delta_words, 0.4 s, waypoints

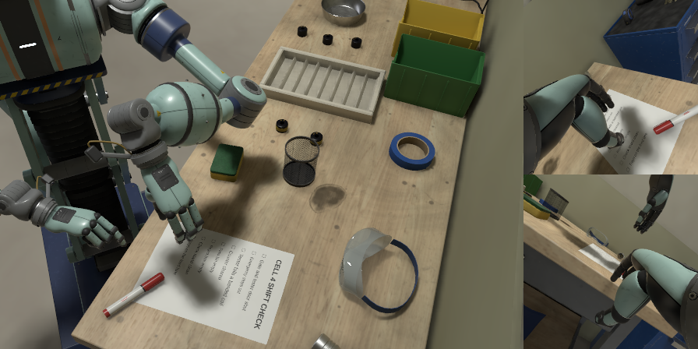R -315 936 574, 52 84 -16, 80 -54 -26, 42, tips 15 8 125, 15 86 125, 6 43 74, -10 40 66. L -150 768 512, 1 100 0, -65 0 76, 49, tips 15 -16 124, 21 -79 126, 4 -80 125, -12 -80 122. Camera 1830, 2 77 64, 100 -2 0

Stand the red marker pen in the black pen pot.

R right 1 tipaway 0 close 1t500500500i500500500m500501500r500500500 L left 38 down 70 near 38 tipaway 0 close 13t500493499i500508499m500505500r500507500
